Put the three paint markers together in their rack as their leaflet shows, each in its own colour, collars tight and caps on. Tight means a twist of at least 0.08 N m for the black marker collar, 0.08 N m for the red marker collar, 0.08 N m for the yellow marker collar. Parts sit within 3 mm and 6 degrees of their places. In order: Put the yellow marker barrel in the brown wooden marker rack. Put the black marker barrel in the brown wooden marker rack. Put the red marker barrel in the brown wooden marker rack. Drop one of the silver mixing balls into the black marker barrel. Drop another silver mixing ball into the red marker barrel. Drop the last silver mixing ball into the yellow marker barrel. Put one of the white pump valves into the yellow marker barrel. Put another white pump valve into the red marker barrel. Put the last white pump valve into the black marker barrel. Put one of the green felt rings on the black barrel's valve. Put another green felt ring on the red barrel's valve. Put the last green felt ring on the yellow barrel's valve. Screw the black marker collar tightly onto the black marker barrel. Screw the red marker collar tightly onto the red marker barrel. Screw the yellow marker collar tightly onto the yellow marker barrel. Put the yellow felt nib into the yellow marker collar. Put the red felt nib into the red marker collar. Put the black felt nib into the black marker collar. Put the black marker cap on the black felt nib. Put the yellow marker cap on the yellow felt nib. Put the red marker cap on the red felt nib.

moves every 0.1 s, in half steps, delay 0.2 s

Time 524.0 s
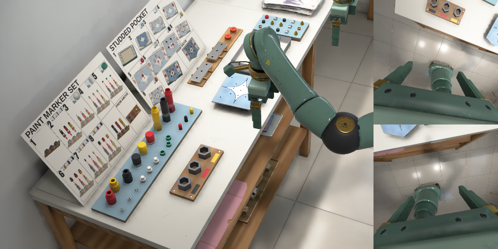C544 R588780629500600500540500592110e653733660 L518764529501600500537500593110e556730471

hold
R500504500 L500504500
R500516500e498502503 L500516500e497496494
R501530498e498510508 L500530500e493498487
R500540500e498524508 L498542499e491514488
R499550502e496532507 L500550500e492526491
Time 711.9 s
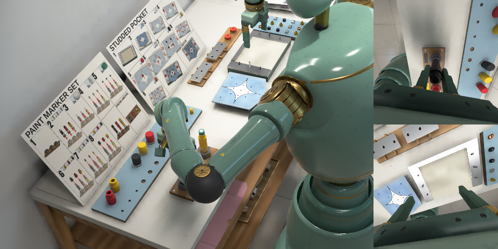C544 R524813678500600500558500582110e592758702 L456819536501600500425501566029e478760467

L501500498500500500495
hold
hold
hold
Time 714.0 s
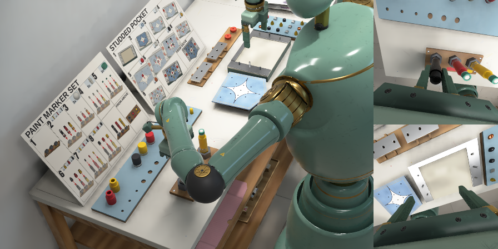C544 R524813678500600500558500582110e592758702 L456819536500600499568500573028e478760467

L499500497500590500500
L501500498499590502500
L501500498499590502500
L501500498499592502500
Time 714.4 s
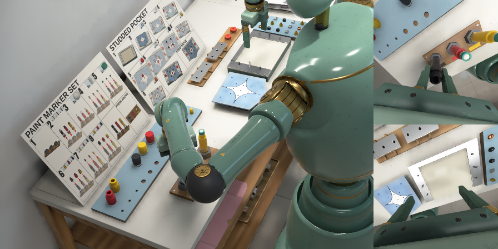C544 R524813678500600500558500582110e592758702 L456819536500600500599500512028e478759467

L501500498500590500500
L500500500500592500500
L500500500500592500500
L501500498499592502500
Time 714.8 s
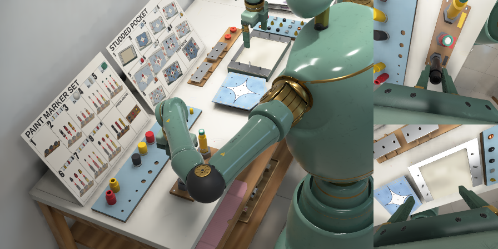C544 R524813678500600500558500582110e592758702 L456819536500600500584501446028e478759467

L501500498499590502500
L501500498500590500500
L501500498500590500500
L501500498500590500500
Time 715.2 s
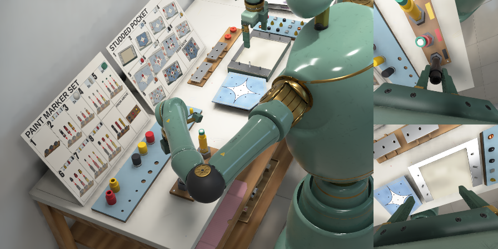C544 R524813678500600500558500582110e592758702 L456820536499600501529501404028e478759467

L501500498498590499500
L501500498498592499500
L501500498500590500500
L501500498500590500500
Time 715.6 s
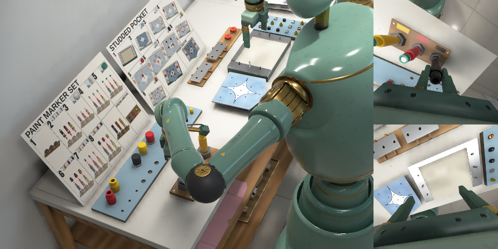C544 R524813678500600500558500582110e592758702 L456820536500600501461501408028e478760467

L500500500499590502500
L500500500500592500500
L501500498500588500500
L501500498500572500500
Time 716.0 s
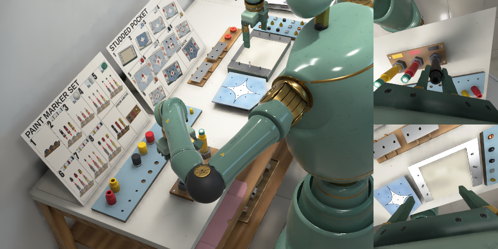C544 R524813678500600500558500582110e592758702 L456820536500600501411500454028e478760467

L501500498500550500500
L501500498500526500500
hold
hold
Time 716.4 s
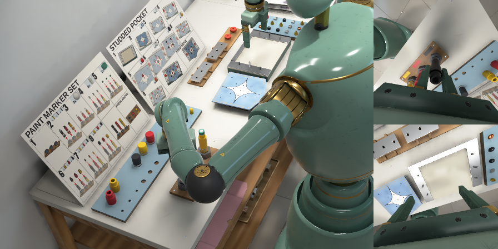C544 R524813678500600500558500582110e592758702 L456820536501600501400501501028e478760467

hold
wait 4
L501500498498506499500
L501500498498512499500
L500500500500514500500
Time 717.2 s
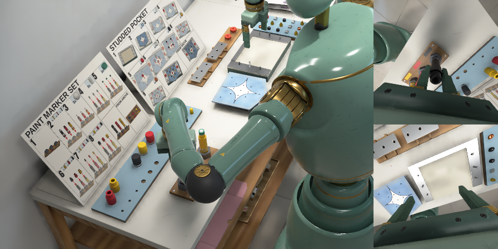C544 R524813678500600500558500582110e592758702 L456820536501600501400501502028e478760467

L501500498500514500500
hold
hold
hold
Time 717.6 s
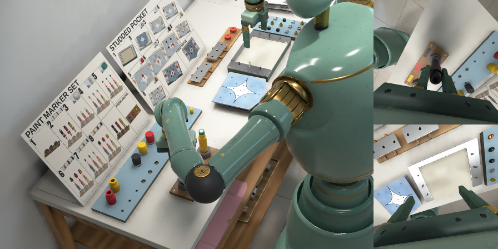C544 R524813678500600500558500582110e592758702 L456820536501600501401501512028e478760467

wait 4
L500500500500500500515
L500500500500500500511
hold
hold
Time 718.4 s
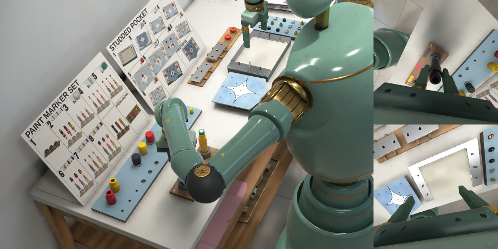C544 R524813678500600500558500582110e592758702 L456820536501600501401501512039e478760467

hold
hold
L501498498500480500500
L501498498500456500500
L502500501500430500500
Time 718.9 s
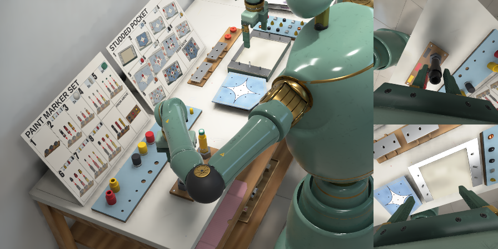C544 R524813678500600500558500582110e592758702 L456820536501600501400501506039e478760467

L502500501500410500500
L500500500500402500500
L500498500500402500500
L500498500500400500500
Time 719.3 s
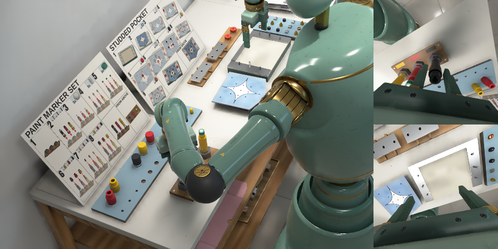C544 R524813678500600500558500582110e592758702 L456820536500600501416501446039e478760467

L501500498498400499500
L501500498498402499500
L500498500500402500500
L500498500499402502500
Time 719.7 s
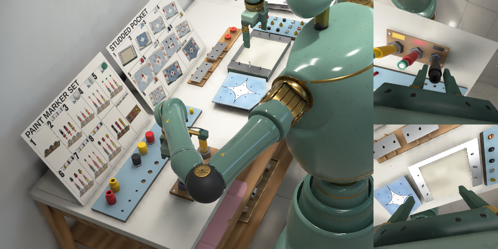C544 R524813678500600500558500582110e592758702 L456820536500600501477501403039e478760467

L501500498499400502500
L502500501500400500500
L502498501500402500500
L500498500500402500500
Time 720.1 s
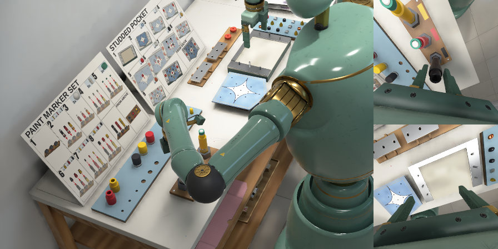C544 R524813678500600500558500582110e592758702 L456820536499600500550500413039e478760467

L501500498500400500500
L501500498500400500500
L500500500500402500500
L500500500500402500500
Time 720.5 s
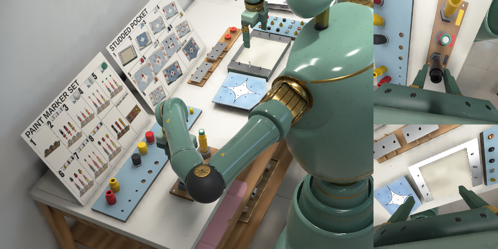C544 R524813678500600500558500582110e592758702 L456820536499600499596501472039e478760467

L503498499500402500500
L503498499500400500500
L500500500500404500500
L500500500500422500500
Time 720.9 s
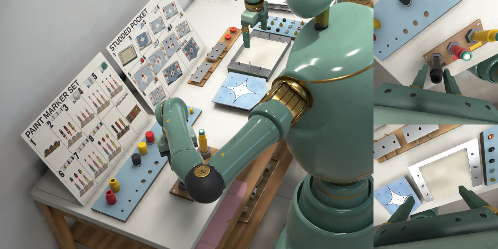C544 R524813678500600500558500582110e592758702 L456820536500600499589501546039e478760467

L501498498500446500500
L501498498500470500500
hold
hold
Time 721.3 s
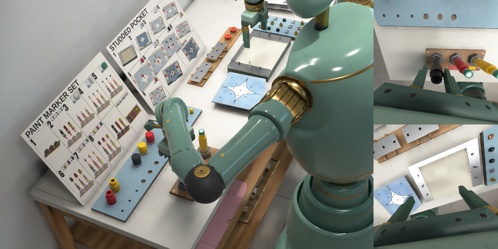C544 R524813678500600500558500582110e592758702 L456820536500600499561501579039e478760467

L502500501502502501495
hold
L500500500500500500495
L500500500
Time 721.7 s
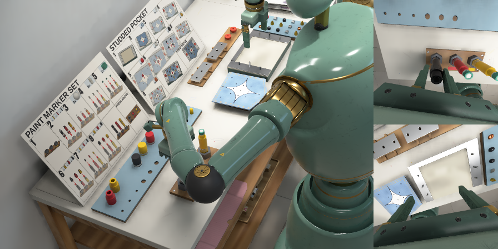C544 R524813678500600500558500582110e592758702 L456820536500600500561500579034e478760467

L500498500500500500495
hold
L501498498500500500495
hold
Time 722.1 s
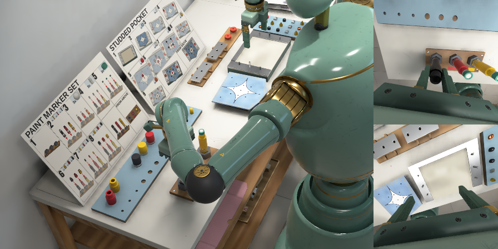C544 R524813678500600500558500582110e592758702 L456820536500600499561500579028e478760467

hold
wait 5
L500500500500518500500
L500500500500540500500
L501500498500562500500
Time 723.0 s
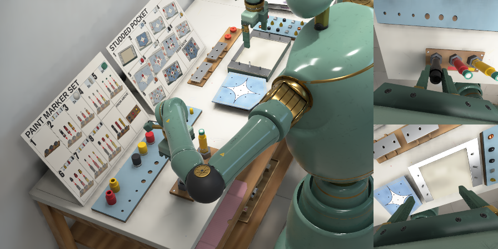C544 R524813678500600500558500582110e592758702 L456820536500600500562500578028e478760467

L501498498500578500500
L501498498499586502500
L500500500499586502500
L500500500500588500500
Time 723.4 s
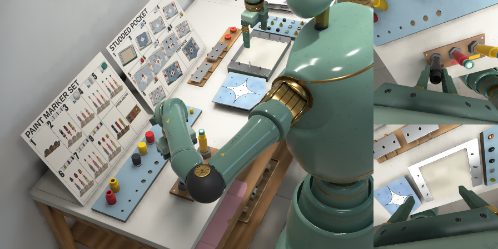C544 R524813678500600500558500582110e592758702 L456820536500600500592500538028e478759467

L500500500500588500500
L501498498499586502500
L501498498499586502500
L501500498500588500500
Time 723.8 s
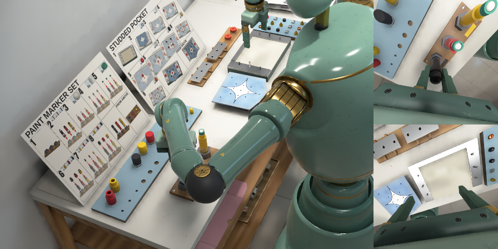C544 R524813678500600500558500582110e592758702 L456820536500600500596500472028e478760467

L501500498500588500500
L501500498500586500500
L501500498500586500500
L500500500500588500500
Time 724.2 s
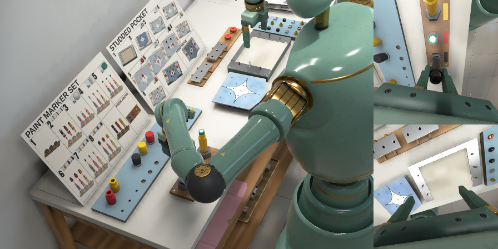C544 R524813678500600500558500582110e592758702 L456820536499600500559501419028e478759467

L501500498500590500500
L501500498500588500500
L501498498500588500500
L501498498500588500500
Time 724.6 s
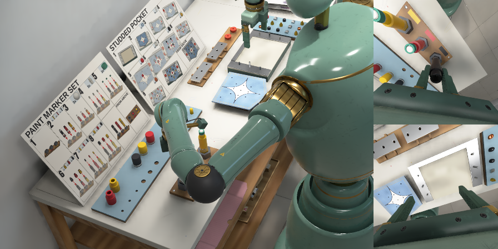C544 R524813678500600500558500582110e592758702 L456820536500600501496501400029e478759467

L501500498499588502500
L501500498499588502500
L501500498500588500500
L501500498500588500500
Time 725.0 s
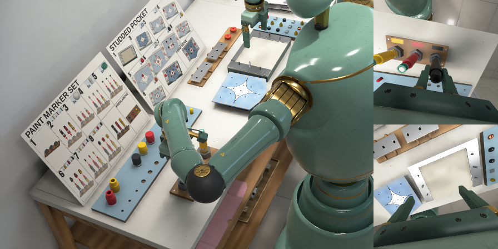C544 R524813678500600500558500582110e593758702 L456820536500600501434501424028e478760467

L500500500500584500500
L500500500499568502500
L501500498500550500500
L499498497500526500500
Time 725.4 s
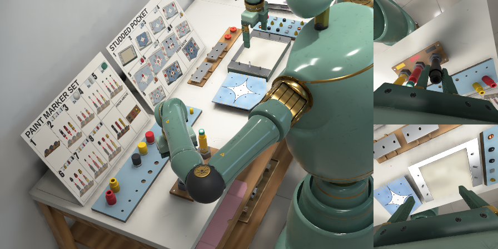C544 R524813678500600500558500582110e592758702 L456820536501600501402501478028e478760467

hold
hold
L500498500500502500500
hold
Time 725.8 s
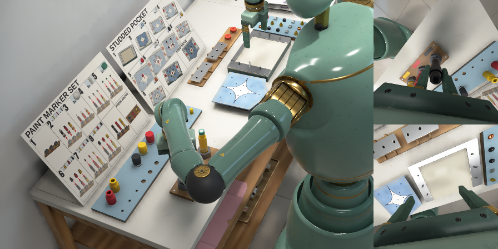C544 R524813678500600500558500582110e592758702 L456820536501600501400501494028e478760467

hold
hold
hold
L500498500499506502500
L500498500499512502500
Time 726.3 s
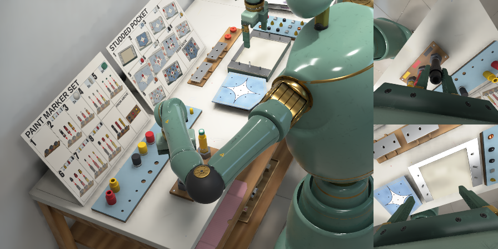C544 R524813678500600500558500582110e592758702 L456820536501600501400501495028e478760467

L500498500500516500500
L501500498500514500500
L501500498500508500500
L501500498500504500500
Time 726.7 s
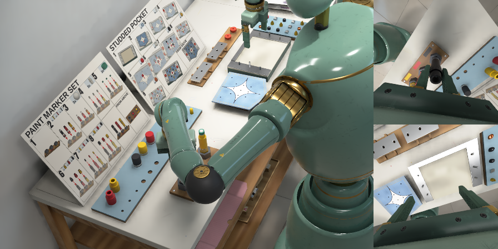C544 R524813678500600500558500582110e592758702 L456820536501600500400501504029e478761467

hold
hold
hold
hold
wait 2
